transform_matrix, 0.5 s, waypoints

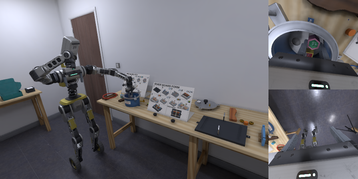R 499 -199 437, 0 0 -100, 0 -100 0, 110. L 457 452 82, -1 0 -100, 2 100 0, 37. Base. Camera 1510 -685 699, -62 71 -33, 77 63 -9
right matrix: 1.000 0.000 0.000 0.499 0.000 -1.000 0.000 -0.199 0.000 0.000 -1.000 0.437; gripper: 0.110
left matrix: -1.000 0.022 -0.008 0.457 0.022 1.000 0.001 0.452 0.008 0.001 -1.000 0.082; gripper: 0.037
base: 0.000 0.000 0.000

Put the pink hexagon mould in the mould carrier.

right matrix: 1.000 0.000 0.000 0.499 0.000 -1.000 -0.001 -0.199 0.000 0.001 -1.000 0.437
left matrix: -1.000 0.029 0.000 0.457 0.029 1.000 0.006 0.451 0.000 0.006 -1.000 0.060; gripper: 0.027
